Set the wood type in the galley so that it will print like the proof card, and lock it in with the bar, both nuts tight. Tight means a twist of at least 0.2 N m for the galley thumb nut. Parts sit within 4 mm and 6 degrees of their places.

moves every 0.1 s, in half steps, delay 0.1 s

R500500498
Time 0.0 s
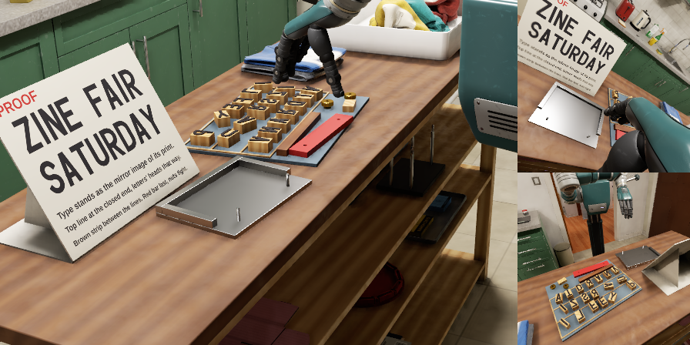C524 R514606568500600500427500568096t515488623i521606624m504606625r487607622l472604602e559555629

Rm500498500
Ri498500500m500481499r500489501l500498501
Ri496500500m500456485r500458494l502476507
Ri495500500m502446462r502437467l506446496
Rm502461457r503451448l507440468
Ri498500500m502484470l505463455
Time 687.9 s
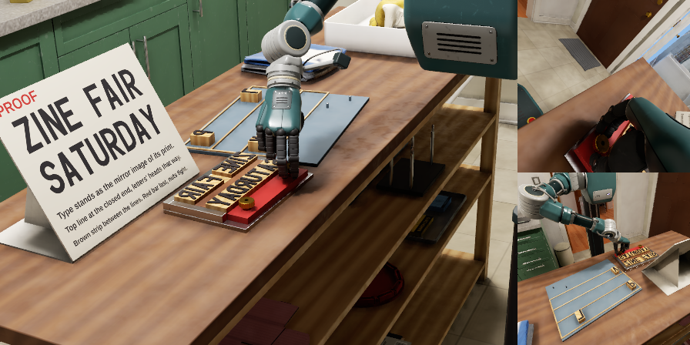C524 R506656601500600500492500400030t515524624i524569625m506569625r490540566l479539559e555570677

R503500497500466500500
R502500498500474500500
R500500498500482500500
hold
hold
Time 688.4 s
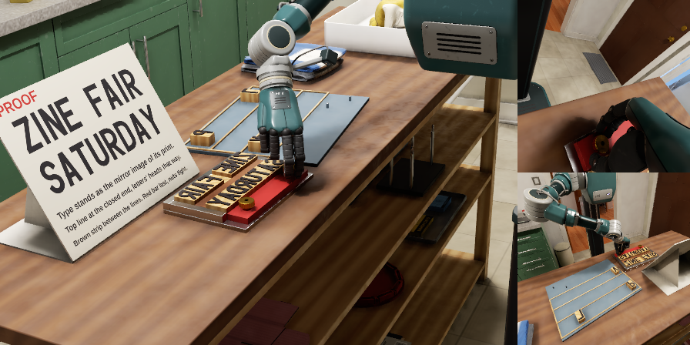C524 R506656601500600499512499401030t515524624i524569625m506569625r490540566l479539559e552573675

hold
Rt500506500i500495500m500495500
Rt500511500i500489500m500490500
Rt500505499i499498500m500498500
Rt502516495i499495498m500495497r500500498l500501498
Rt503530487i498490495m500488493r500500497l500500497
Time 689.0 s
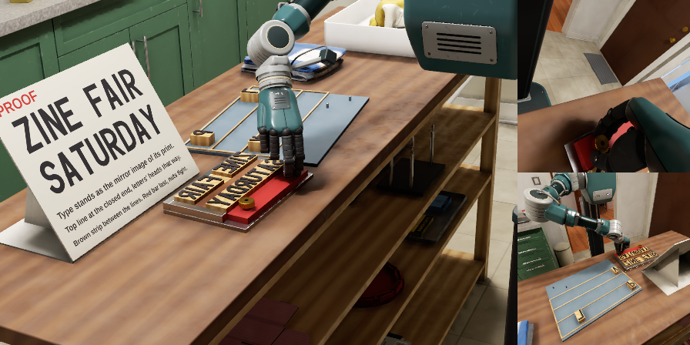C524 R506656601500600500512500401020t515529624i523563625m506564625r490540565l479539559e552573675

Rt504536483i498485494m499484492l501500497
Rt504534484r500500497l501500498
Rt504535483i497483494m499482492r500500497l501501498
Rl500500498
Rr500500497l500500498
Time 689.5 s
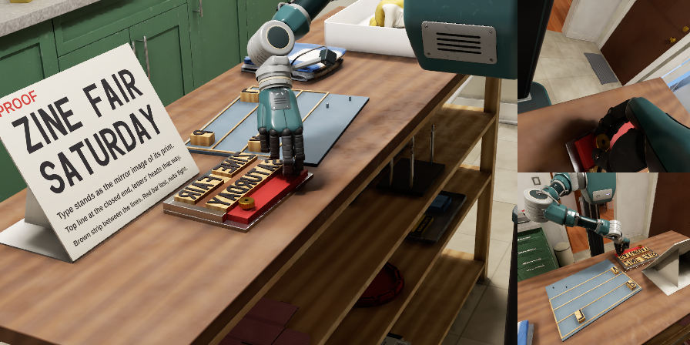C524 R506656602500600500512500401016t514532624i523562624m504563624r491540560l479539554e552573675

Ri498484494l500500498
R501498494500504500500
R501498494500530500500m501483492r499501498l500501498
R501498496502558500500e527476516
R501498496502570500500
R501498496500568502500t508535483r500501499l500501499
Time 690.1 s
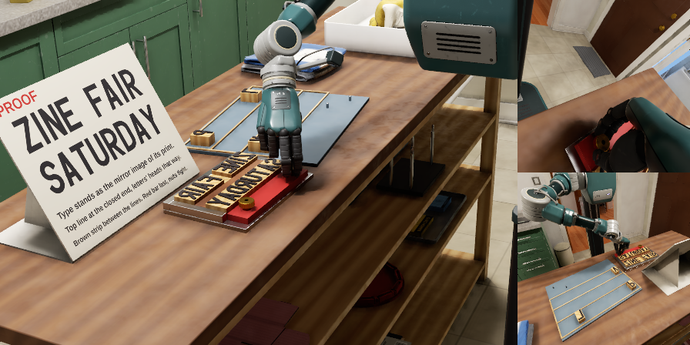C524 R507656602501600500487501401016t510532623i524561624m506565625r490541557l479540551e556569678

R501496494500564502500e530494513
R499496494500562500500t514535483i497488495m498479490r500501499e550536515
R497496495500562500500
R497496497500546502500t516535483i497491496r500502499
hold
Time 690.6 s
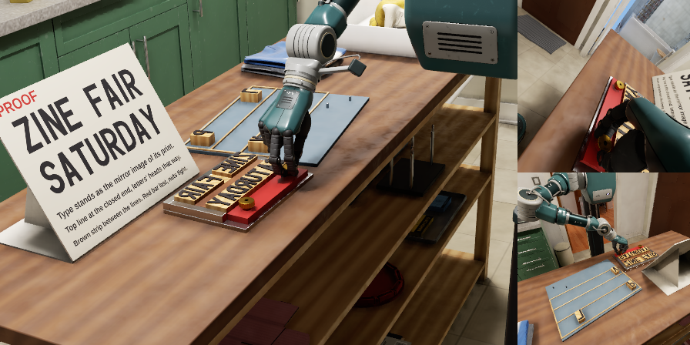C524 R508656601501600499439500421014t506533622i524558623m505566625r490542556l478541551e566576680

R494496499t519535484i497490496
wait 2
Rt512523492i498492497m500487495
Rt502504499i500498499m500498499
Rt500499500i500501500m500501500
Rt500499500i500502500m500502500
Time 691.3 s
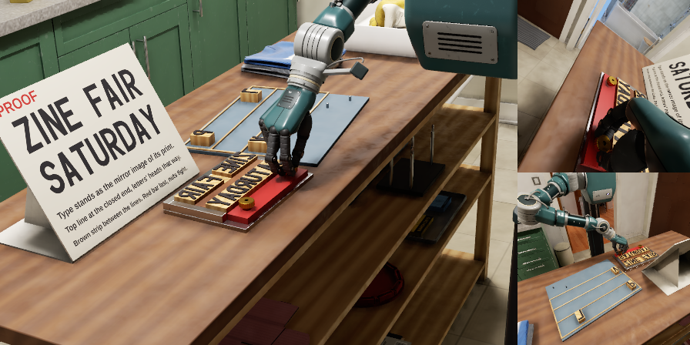C524 R507656601500600499435500424017t506531623i524560624m505566625r490543556l478541551e566576680

Rt501499500i500502500m500502500
Rt501499500i500502500m500503500
Rt503494500i499506500m500504500r500498502l500499501
Rt506494501i499508501m501502500r500499504l500498505
Rt506497501m501500500r500498507l500499504
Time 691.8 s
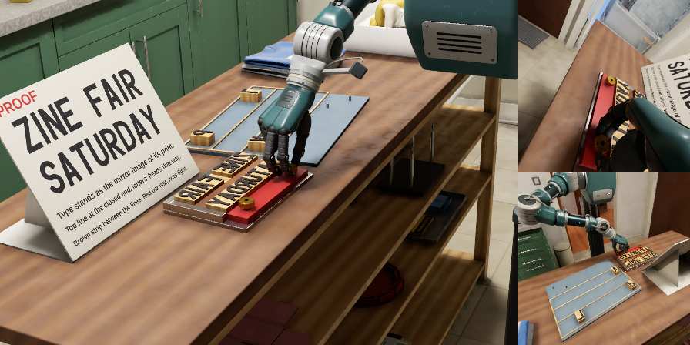C524 R506656601500600500435500424029t509524624i523568624m506570625r490542558l478540552e567576680

Rt505500501i500501501l500501504
R501498496r500500503l501500504
R498496498500494500500r500500502l501499504
R497494497500486500500t501500500r500500502
R497492497500474500500
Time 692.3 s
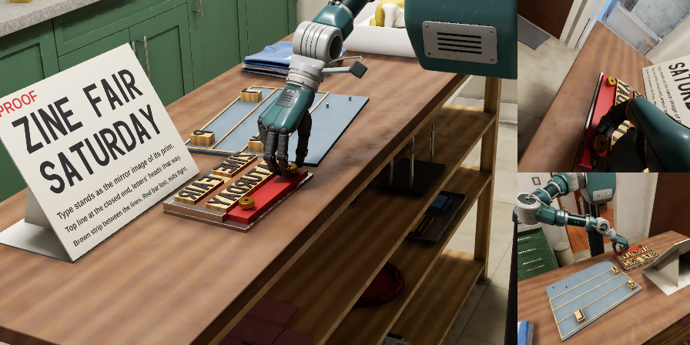C524 R506655601500600500438500421030t514524625i523569625m506569625r490541564l479539559e565575680

R501490496500466500500r500499502l500500501
R500486498502462500500
R501488496500462500500t500502500i500499500
R501490496500460500500t501507499i500497500m500498500r500500499l500500499
R502492498500460500500t500504500i500497500m500497500r499500500l501500500
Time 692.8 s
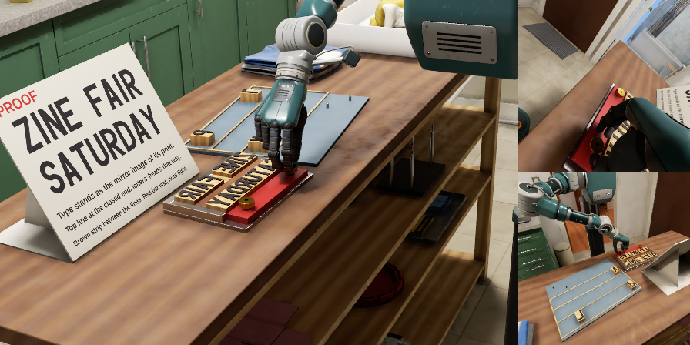C524 R506653601500600500466500406027t515527624i523568625m506569625r490540566l479539560e559567679

R502496498500460500500t501509498i500495499m500496499r500500499l500500499
R502498498500460500500t500499500i500499500m500499500r500500501l500500501
R501500496500462500500t499500500i500499500
R499500496500466500500t500509498i499495499m500495499r500500499l500500499
R501502496500470500500t500501500i500497500m500497500r500501500l501500500
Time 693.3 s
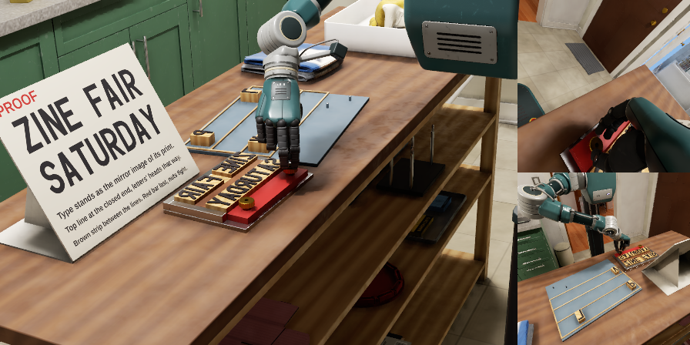C524 R506652601500600499498499400017t515532623i523563625m506565625r490540566l479539560e556570677

R500502498500474500500t500500501m500496501r500501500
R500502498500482500500t501508498i500496499m500496499r500500499l500500499
R500500498502490500500t500498501i501500500m500500501r500499500l499500500
R500500498502496500500t500497501i500501501m500500501
Ri500502501m500501501r500500501l500500501
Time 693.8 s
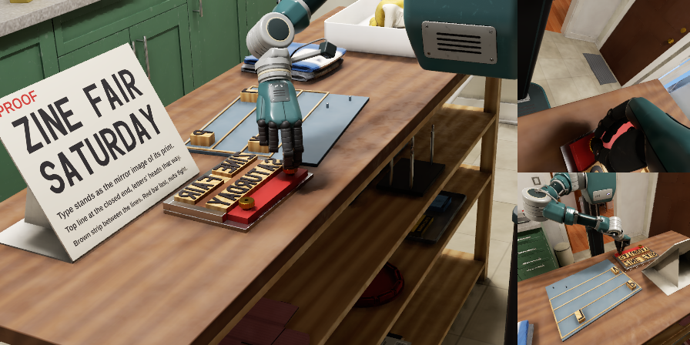C524 R506652601500600500512500401012t515534624i524561625m506562626r490540566l478539559e553572676

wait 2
Rt500502500i500499500m500499500
R502500498t500507498i500497499m500496498r500500499l501500499
R502502498t500503499i500499499m500498499r500500499l501500500
R502504498t500499500i500499500m500498500r499500500
R501506496r500500501
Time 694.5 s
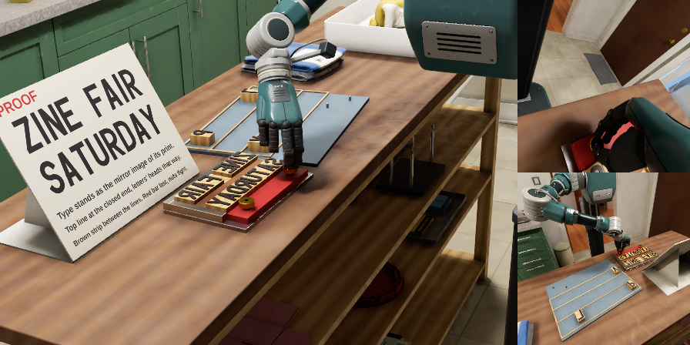C524 R506653601500600500512500401008t515536623i523559625m506559624r490540566l479539560e553572676

R499508496t500499500i500501500e495500497
R498512498t500499500i500500501m500502501
R500514498
Rt500500501
Ri500500499m500504503
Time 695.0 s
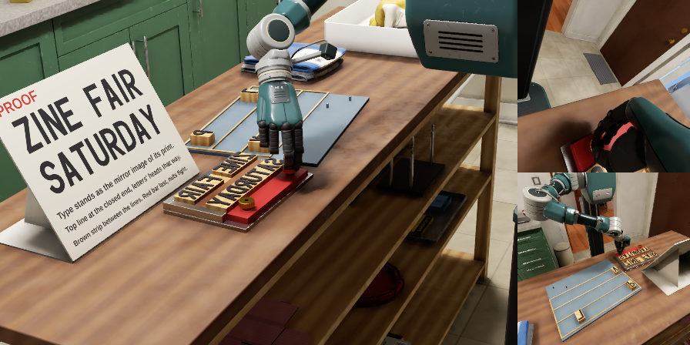C524 R506653601500600500512500401009t515534624i524560626m506557624r490540566l479539560e553572676

Ri500500499
Rm500505503
hold
R500514500m500506503
R500516502t499499501m500506504
R499518504m500506504
R501522506t499498500m500506504
R501526506t499497500m500507504
R503528507
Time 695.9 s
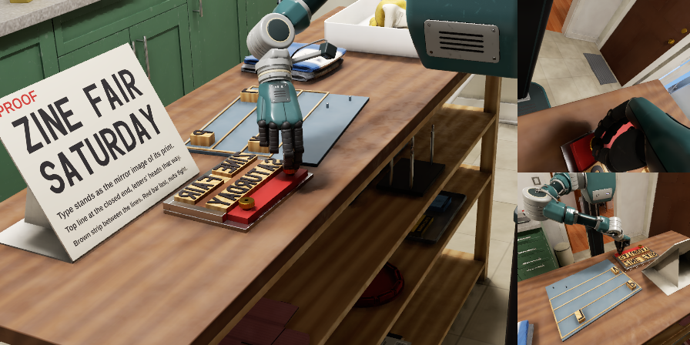C524 R506653601499600499512499401008t515536624i523560625m506559624r490540566l479539560e553572676

R502530509t499496501m500507505
hold
hold
R503530507503516497500t499495501m500507506
R502532509503530497500m501508506
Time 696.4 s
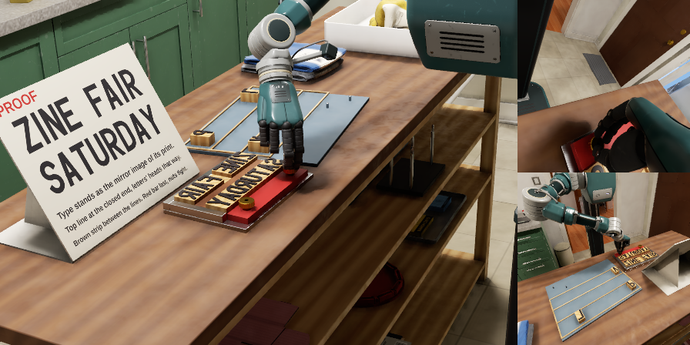C524 R506653601499600499512499401009t515536624i523560625m506559624r490540566l479539560e554572676

R504534509503540497500t500495501e520500511
R504536511503542497500
R504538511503542497500
R504540511503540497500t503495502m500508507
R504540511503526495500t505495502
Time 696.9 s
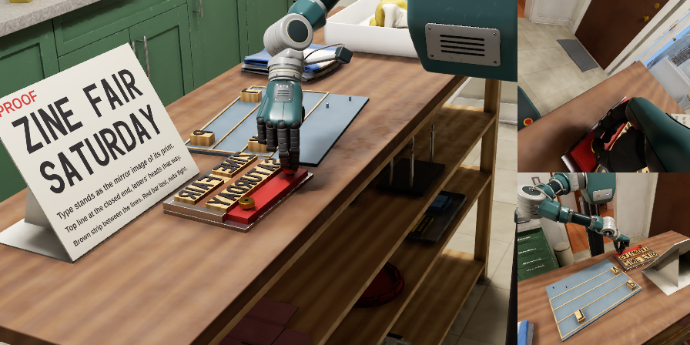C524 R506653601498600498479498402010t511534624i523560625m507559624r490540566l479539560e559569679

Rt507495502m499508507
Rt508495502
Rt509495501m499509507
Rt510495501m499509507
R503540515503510495500t510496501
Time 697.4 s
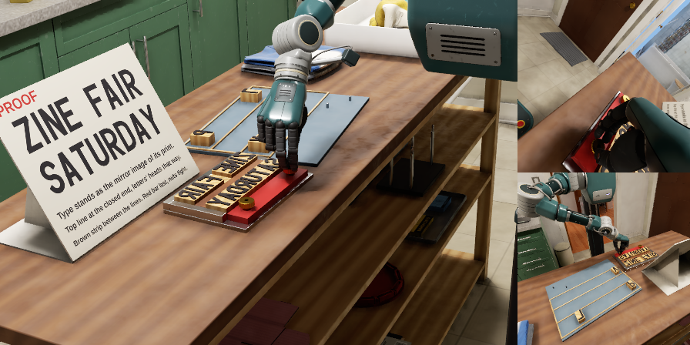C524 R507653601498600498472498404011t513533624i523560625m507559624r490540566l479539560e560569679

R503540515503524495500t509496502m499509507e498498500
R505540515504534493500
R505540515506536493500m498508507
R502540517506530493500t499502500
R502540517506518493500t495504499
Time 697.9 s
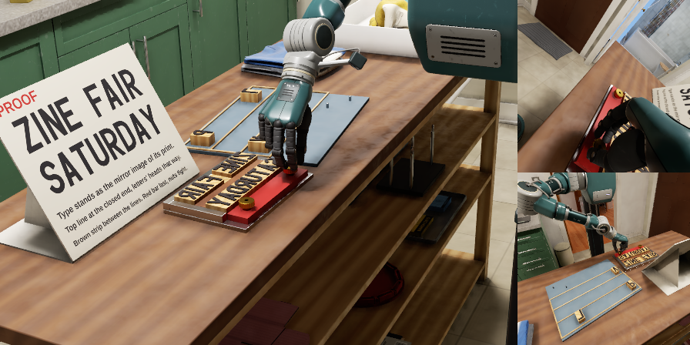C524 R507653600497600498452497412015t521530626i523560625m506560625r490540566l479539560e562567680

Rt494504499
R500540518506504493500m499507507
Rt497502499
Rm500507506
R500540520t498502499m500507506
R497540522
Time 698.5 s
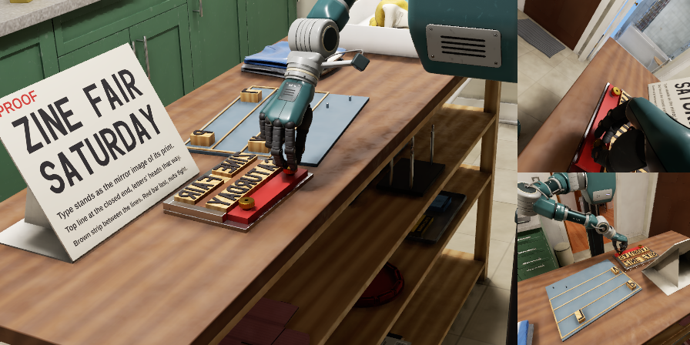C524 R507653600497600497450496414011t515534624i523560625m506560625r490540566l479539560e562567681

R497542524
R497542524
R497542524m499505506
hold
Rt500499500m499504506
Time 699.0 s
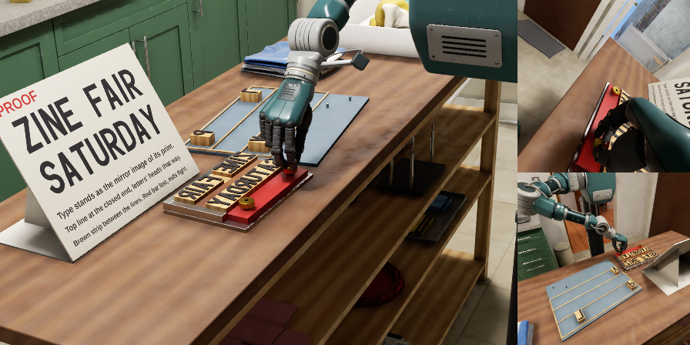C524 R507653601497600497450496414011t514535624i523560625m507561625r490540566l479539560e563567681

Rt501499500
hold
R497542524m499503505
R496544526
R494544527m498503505
Rm498502505
R494544527
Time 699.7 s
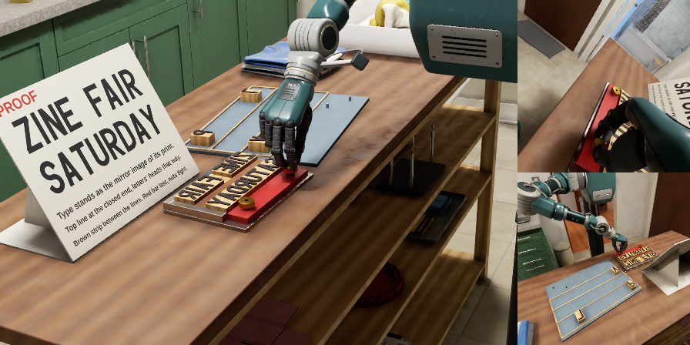C524 R507653601497600497450496413012t515534624i523560625m507562625r490540566l479539560e563567681

Rm498501505
hold
Rm498500505
hold
Rm497499505
R494542525
R495538521
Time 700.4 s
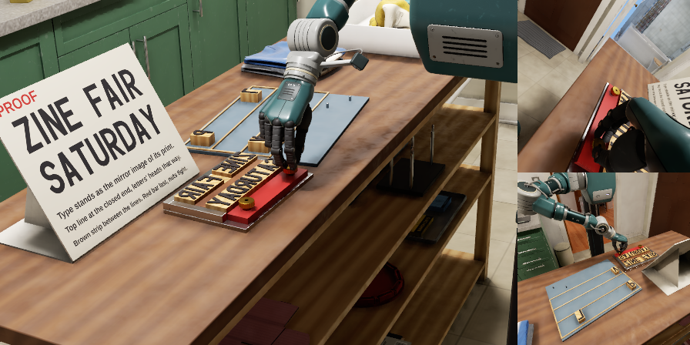C524 R507653601497600497450496413011t515534624i523560625m506560625r490540566l479539560e562567681

R496534518
R499528514
R499522512
R501516506
R502510500m499503503
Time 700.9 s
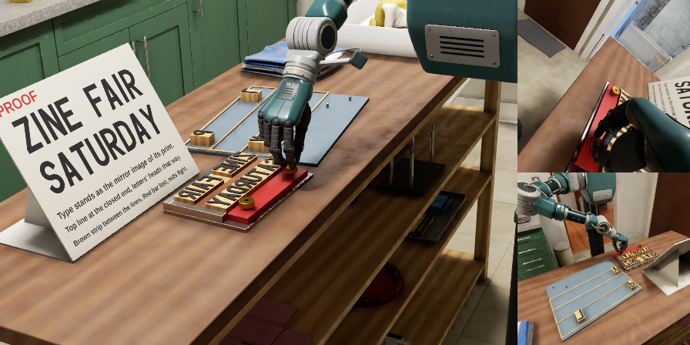C524 R507652601498600498449498414010t515534624i523560625m505558627r490540566l479539560e562567681

R503504497m500503502
R503500497m500504501
R503496497t500498500i500502500m500506500
R503492495500498498500t500497500i500503500m500507500
R503490495500496500500m501503498
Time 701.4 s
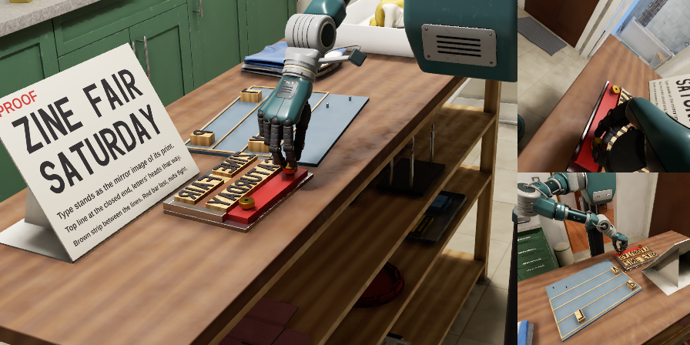C524 R507651601500600500449500414015t515532624i523561625m505564628r490540566l479539560e562566680

Rm502499497
R500498498
hold
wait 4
R503502497
hold
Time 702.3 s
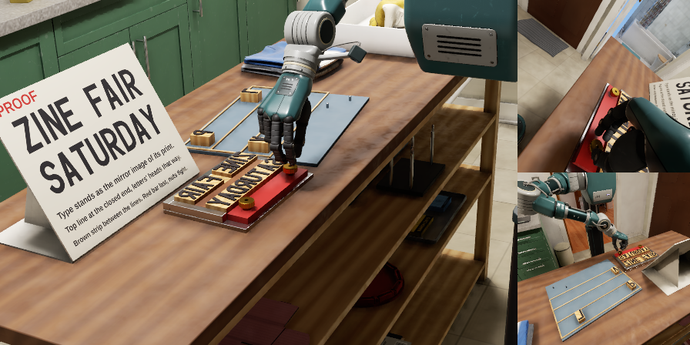C524 R507650601500600500450500413016t515531624i524563625m507563625r490540566l479539560e562565680

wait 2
R494500489500498500500t500499500
R488498481500494500500t500497500i500502500m500502500
R480496469500488500500e457490482
R476494460502484500500t500497500i500503500m500503500
R468496448502480500500t500497500i500504500m500504500
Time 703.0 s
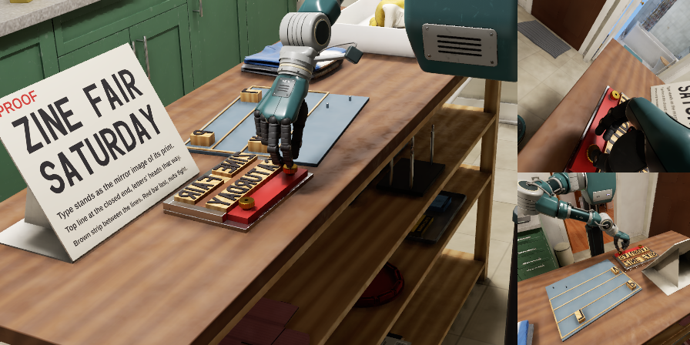C524 R505650597500600499455500411021t515529624i524564625m507564625r490540566l479539560e554564677

R464498439500476500500
R463500437500476500500t500496500i500504500m500504500
R465502437500476500500
R463504433500476502500t500497500i500502500m500502500
R462504432500476502500i500501500e440522448
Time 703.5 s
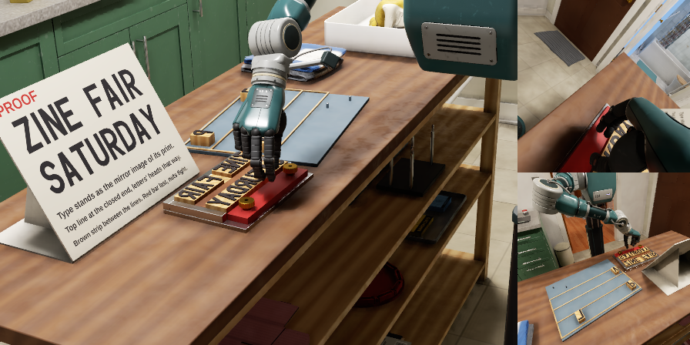C524 R495650582501600500474500403031t515524624i524570625m507570625r490540566l479539560e538567667

R465504437500478500500
R468504448500480500500
R477506462500486500500
R487506475500492502500
R494512489500496502500
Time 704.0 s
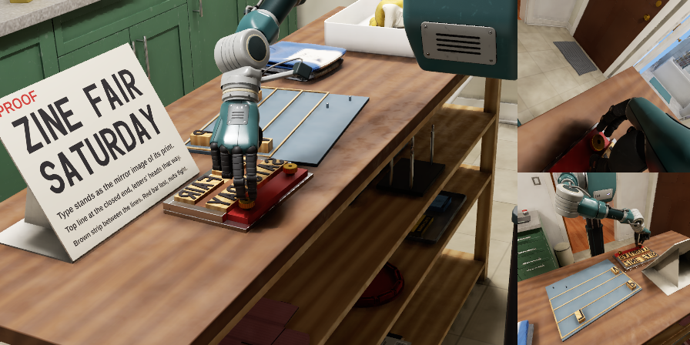C524 R487651570501600500490500400032t515523624i524570625m507570625r490540566l479539560e528572657

R499520496
R500522498
R502520498
R503514497e497504495
R503510497
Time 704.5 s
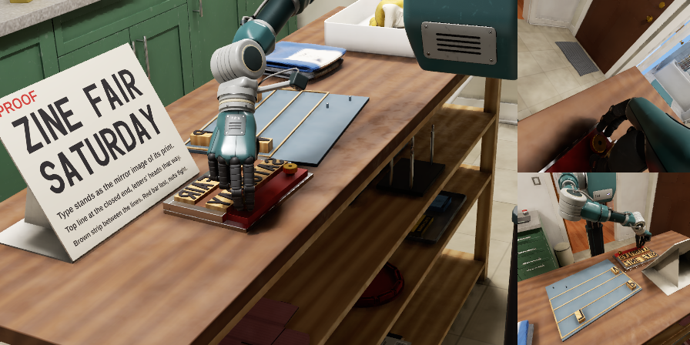C524 R487655569500600500491500400032t515523624i524570625m507570625r490540566l479539560e528575656

hold
hold
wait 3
R500498498
hold
hold
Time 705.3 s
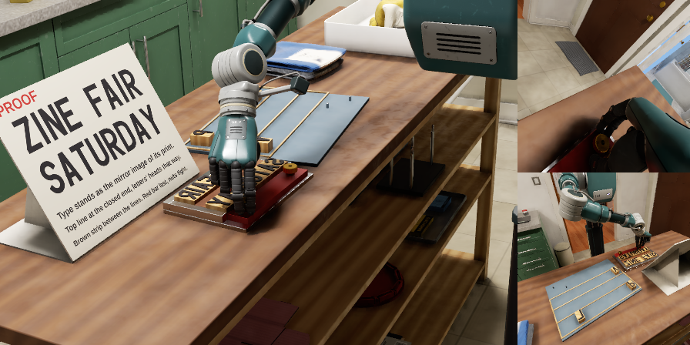C524 R487656569500600500491500400032t515523624i524570625m507570625r490540566l479539560e528575656

R500500498
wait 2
Rt500502500i500498500m500498500
Rt500508500i500492500m500492500
Rt500511500i500489500m500488500
Rt500503500i500497500m500498500
R500498498t501508497i499497498m499497497r500500498l500500499
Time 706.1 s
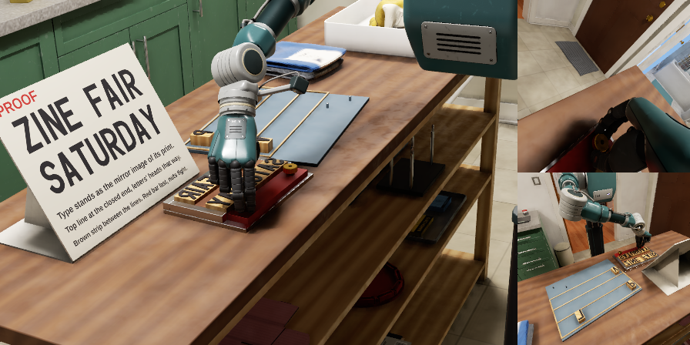C524 R487656569500600500491500400020t515529625i524564626m507564626r490540566l479539560e527575656

Rt503523491i498491496m499491494r500500497l500500497
Rt505535484i498483494m499483492r500500497
Rt504532485i498483494r500500497l501500497
R501498496t505533485i497482493m499482492r500500497
Rr500500497l501501498
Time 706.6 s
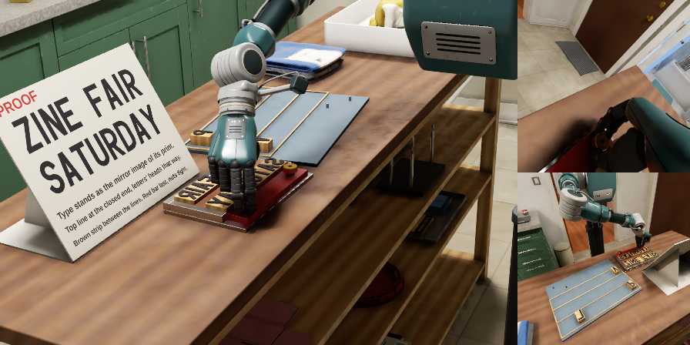C524 R487656569500600500491500400017t515532623i524563625m506564624r490540562l479539556e528575656

Rr500500497l500500498
Rt505534484r500500497l500500498
hold
Rr500501498l500501498
R500498498500508500500
R500498498500524500500
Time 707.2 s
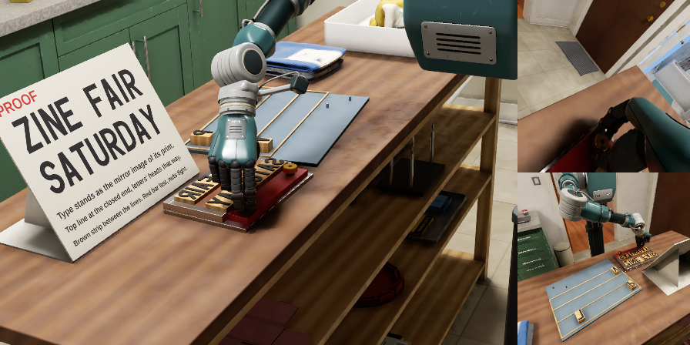C524 R487656569500600500491500400017t514532623i524563625m505563624r491540558l479540552e528575656

R500498498502536500500r499501499l500501499
R498498498502540500500
R499498496500532500500e493470496
R499498496498518500500t509534484r500502499l500501499
hold
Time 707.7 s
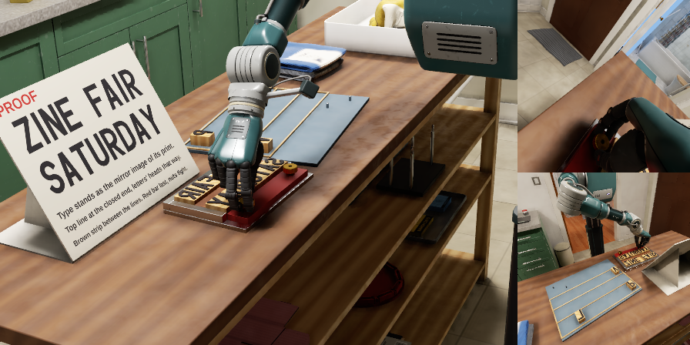C524 R487656569500600500465500406016t510532623i524563624m505563624r490541557l478541551e526568656

hold
R500498498502516500500t511534484i496482494
R502498498502528500500
R502498498500526500500
hold
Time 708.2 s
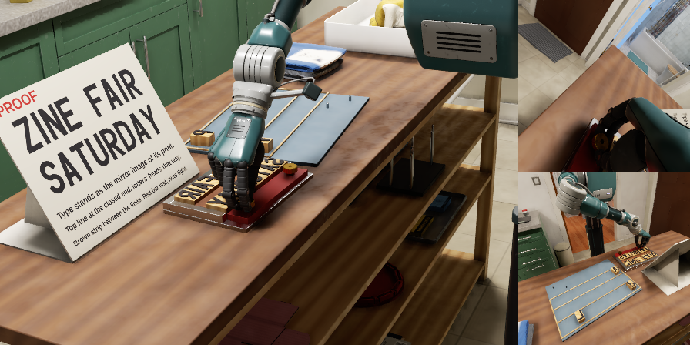C524 R487656569500600500454500411016t509532623i523563625m505563624r490543556l478542551e528571657

Rt514534484i497481492m500484493
hold
hold
hold
R502500498502516500500t515534483
R502500498502530500500
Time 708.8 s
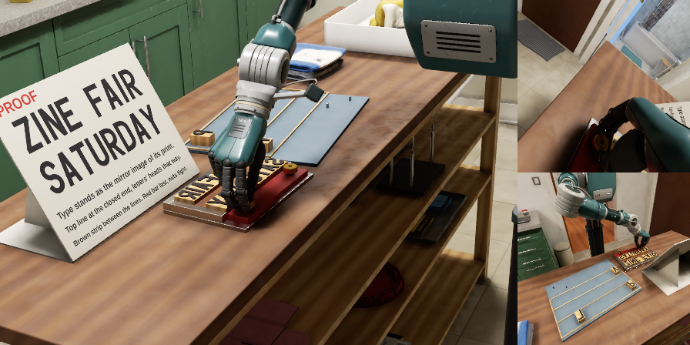C524 R487656569500600500449500414016t509532623i523563625m506563624r490543556l478542551e529573658

R502500498500526500500
hold
Rt514534483m499482491
hold
hold
R500500498502516500500e504514501
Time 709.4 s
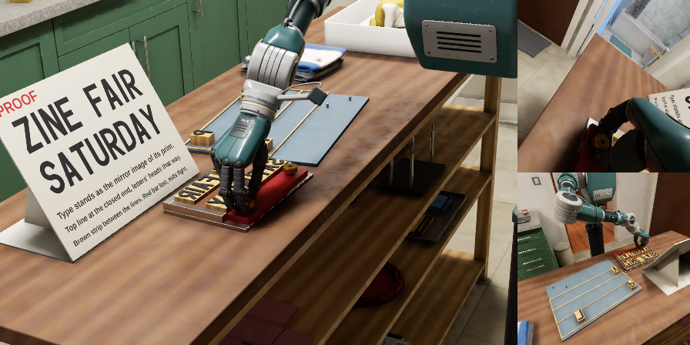C524 R488656569500600499441499420016t512532623i523562625m506564625r490543556l478542551e532577659

R500500498502526500500
R500500500500524500500t515535483
hold
hold
hold
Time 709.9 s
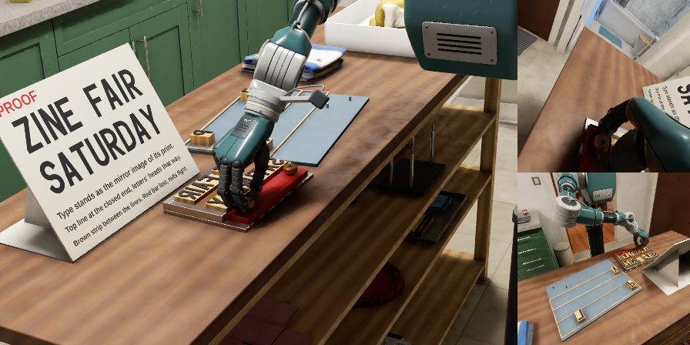C524 R488656569500600499431499427016t511532623i524562625m506564625r490543556l478542551e533582660

R500500500502514500500
R498498500502524500500t517535483m499481491
R498498500500520500500
R498498500500510500500
Rt519535482
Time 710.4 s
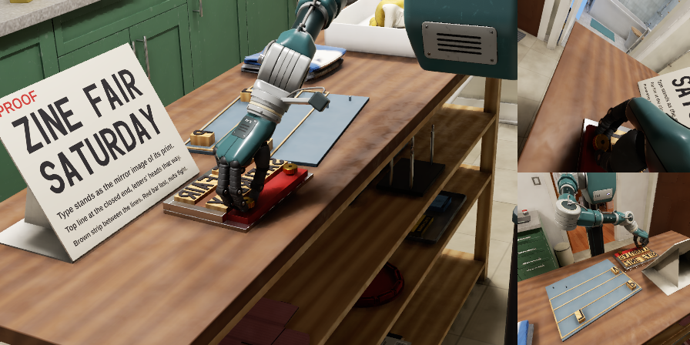C524 R488656569500600499424499434016t510532623i524562625m507564625r490543556l478542551e535585659

hold
hold
Rt511519494i498490497m499490496
Rt499500500i500499500m500499500
Rt499499500i500501500m500501500
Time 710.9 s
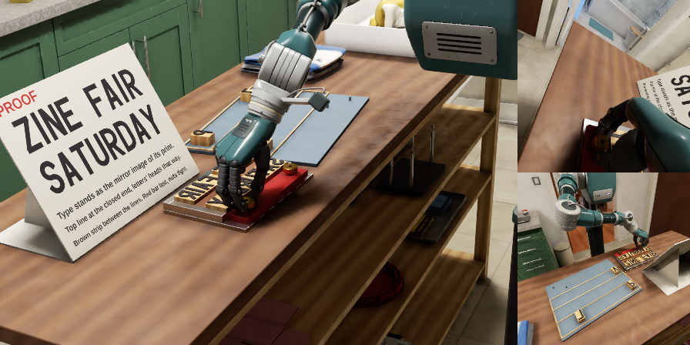C524 R488656569500600499424500435018t510531623i524563625m507565625r490543556l478542551e535585659

Rt500499500i499502500m500501500
Rt501499500i499502500m500502500
Rt501498500i500502500m500503500
Rt501497499i500502499m500504499
Ri500502499
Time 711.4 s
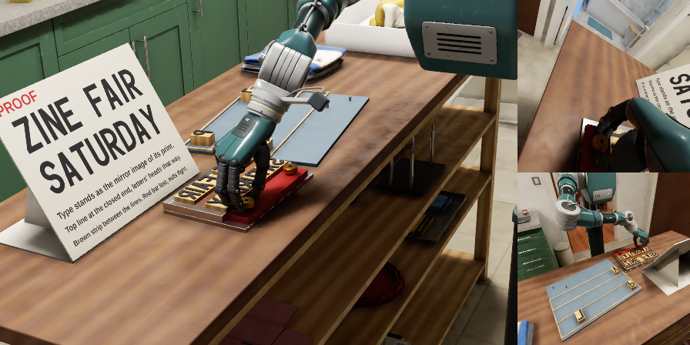C524 R488656569500600499423500436024t511528623i524567625m507567625r490543556l478542551e535585659

Ri500501500m500504501
Ri500499500
Rm499504501
hold
Rm499504501
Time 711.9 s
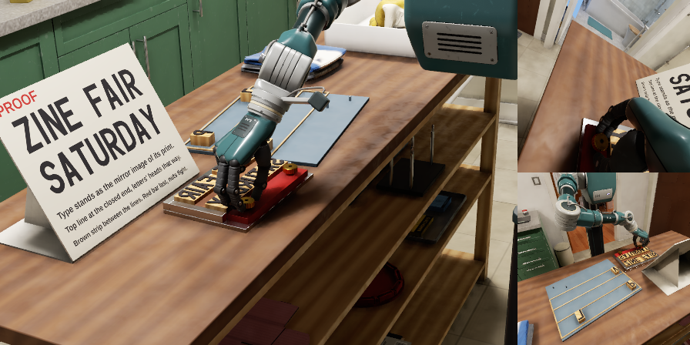C524 R488656569500600499423500436026t511527622i524567625m507569624r490543556l478542551e535585659

hold
R499498496
R499492496
R499486496m500504501
R499480496t501496501i500502500m500506501r500499502l500499501
R501470496t502497502i500503501r500497503l501497503
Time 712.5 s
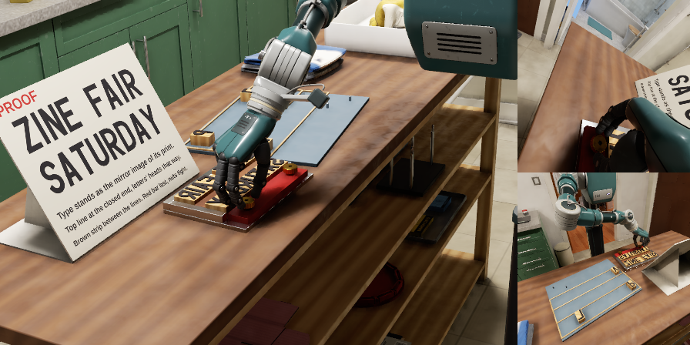C524 R487653569500600500423500436029t511526623i524567625m507573626r490543556l478542551e534584660

R503462497t503494502i500506501m499505500r500498506l500499504
R506456501500502500500t503491501i500510501m500505500r500499504l500499503
R508456508500506500500t502497500i500504500m500499499l501499505
R513456517500508500500t501494500i500506500m500503500r500500502
R516460528500506500500t500498500i500502500m500500499l501500504e521466527
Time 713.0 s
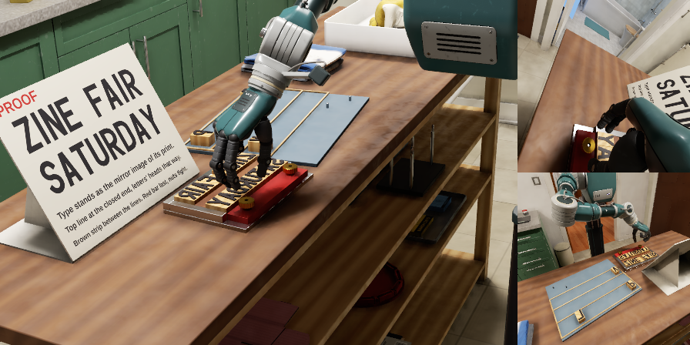C524 R489643571500600499421499438044t515518624i524576626m506578625r490540562l479539558e536579663

R521466537500506498500t500493500i500507500m500506500r500500502l500500502
R525470544502506498500t500498500i500502500m500501500r500500502
R532474552500506500500t500494500i500506500m500506500r500500502
R536474559500506500500t500498500i500502500m500502500r500500502
R541476564500506500500t501493500i500507500m500507500
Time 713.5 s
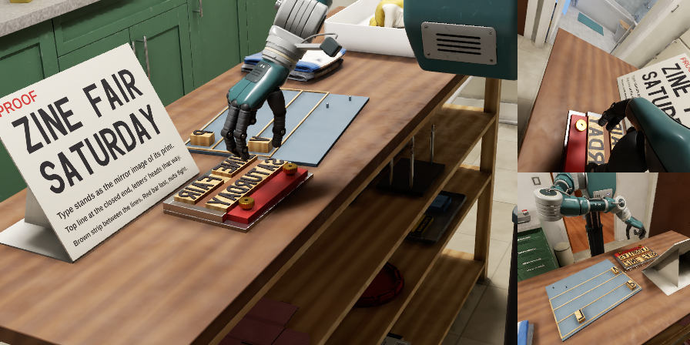C524 R495636584500600499418499443058t514511624i524583626m506584625r490540565l479539560e547572673

R543478567502506500500t501489500i500511500m500511500
R544484571t500484500i500514500m500515500e591468542
R545488573500504498500t500483499i499515499m500517500
R547492578500506498500t500488498i499511499
R546496580500506498500i500506499
